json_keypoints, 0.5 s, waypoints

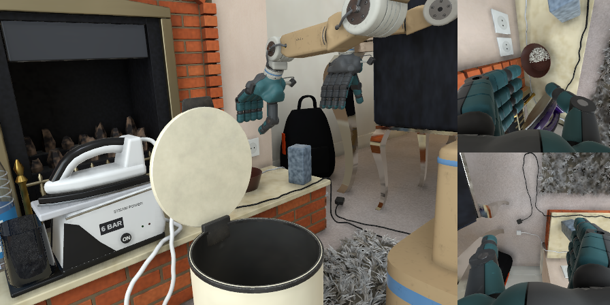R 660 -243 309, -1 0 -100, 0 100 0, 156, tips 0 -96 181, 43 93 184, 14 93 184, -14 93 184, -43 93 184. L 738 172 278, 51 -2 -86, -86 4 -51, 49, tips 0 39 180, 43 -36 183, 14 -36 183, -14 -36 183, -43 -36 183. Camera -122 925 443, 79 -57 -23, -60 -80 -7
{"right": {"points": [660.8, -243.0, 429.5, 660.0, -331.1, 309.4, 660.0, -154.7, 309.5], "thumb": [0.0, -95.8, 180.6], "index": [42.7, 92.9, 183.7], "middle": [14.2, 92.9, 183.7], "ring": [-14.2, 92.9, 183.7], "little": [-42.7, 92.9, 183.7]}, "left": {"points": [676.2, 174.6, 381.3, 708.1, 173.1, 260.6, 767.4, 170.3, 296.0], "thumb": [0.0, 38.9, 180.3], "index": [42.7, -36.0, 183.3], "middle": [14.2, -36.0, 183.3], "ring": [-14.2, -36.0, 183.3], "little": [-42.7, -36.0, 183.3]}}

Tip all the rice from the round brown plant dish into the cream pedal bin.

{"right": {"points": [660.3, -242.7, 323.1, 659.5, -330.8, 203.1, 659.6, -154.4, 203.2]}, "left": {"points": [675.4, 174.8, 275.1, 707.1, 173.4, 154.3, 766.9, 170.6, 190.1], "thumb": [0.0, 39.3, 180.9], "index": [42.7, -36.7, 183.6], "middle": [14.2, -36.7, 183.6], "ring": [-14.2, -36.7, 183.6], "little": [-42.7, -36.7, 183.6]}}
